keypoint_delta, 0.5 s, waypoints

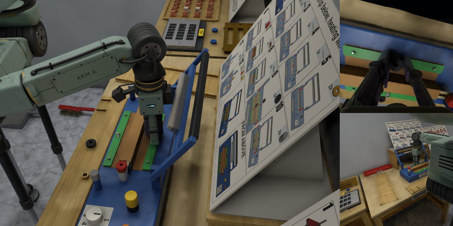R -59 574 609, 0 100 0, 6 0 -100, 25. Base. Camera 660, -2 64 77, 100 4 0

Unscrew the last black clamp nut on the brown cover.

R501500500499500515501500486 B500500500
